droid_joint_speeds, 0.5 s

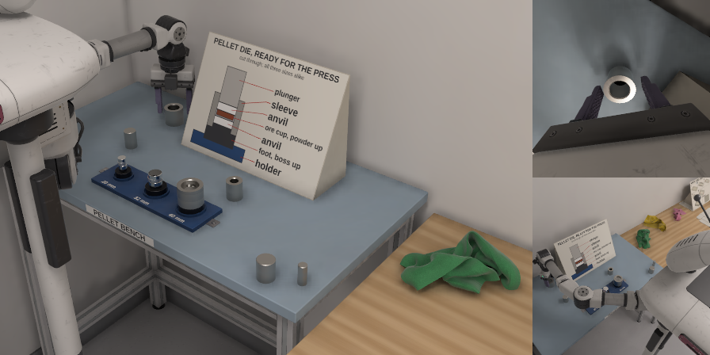R joints -54 91 92 60 89 90 138, 842 270 43, -1 2 -100, 59 -81 -2, 67. Torso joints 631. Base. Camera -449 -1058 992, 66 52 -54, 62 -79 0

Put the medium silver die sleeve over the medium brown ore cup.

[0.01, -0.02, 0.01, -0.02, 0.01, -0.01, 0.01, 0.60, 0.000, 0.000, 0.000, 0.000]
